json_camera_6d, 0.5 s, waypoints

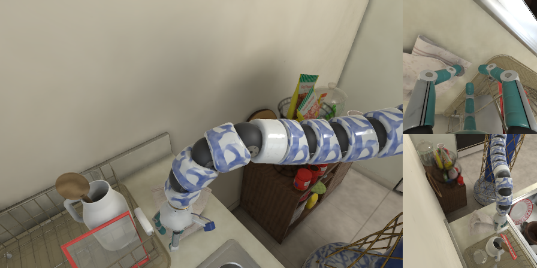R -84 287 635, -20 79 58, -77 24 -59, 39, tips 0 -27 147, 24 14 147, -24 13 146. Camera 1573, -4 -77 -64
{"arm": {"position": [-0.084, 0.287, 0.635], "rotation": [0.608, 0.561, -0.563, -0.769, 0.239, -0.593], "gripper": 0.039, "thumb": [0.000, -0.027, 0.147], "index": [0.024, 0.014, 0.147], "middle": [-0.024, 0.013, 0.146]}}

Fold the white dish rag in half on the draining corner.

{"arm": {"position": [-0.069, 0.242, 0.621], "rotation": [0.583, 0.576, -0.573, -0.778, 0.192, -0.598], "gripper": 0.039, "thumb": [0.000, -0.027, 0.147], "index": [0.024, 0.014, 0.146], "middle": [-0.024, 0.013, 0.146]}}
